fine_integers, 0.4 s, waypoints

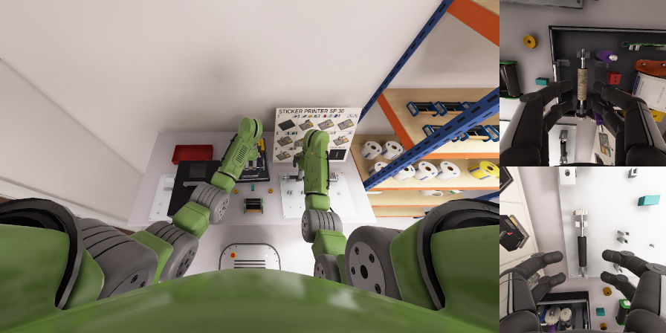R 494 -249 82, -1 0 -100, -100 -1 1, 53, tips 18 -34 134, 18 34 134, -18 34 134, -18 -34 133. L 539 -1 96, 0 1 -100, 100 6 0, 29, tips 18 23 146, 18 -23 146, -18 -23 146, -18 23 146. Base. Head 0 60. Camera 101 -1 827, 50 0 -87, 0 -100 0
49420,-24901,8211,22260,-22104,-65,5260,1814,-3421,13364,1842,3439,13354,-1842,3432,13401,-1842,-3392,13343,53898,-138,9640,-21461,-22860,-24,2940,1848,2275,14638,1842,-2265,14634,-1842,-2275,14628,-1842,2270,14644,0,0,0,16,10478

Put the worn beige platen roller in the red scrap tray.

49420,-24771,8225,22114,-22226,-68,5260,1816,-3413,13366,1842,3466,13361,-1842,3407,13328,-1842,-3422,13350,53904,34,9364,-21463,-22857,-27,3004,1848,2299,14618,1842,-2361,14667,-1842,-2367,14645,-1842,2269,14676,-39,-2,1,11,10476
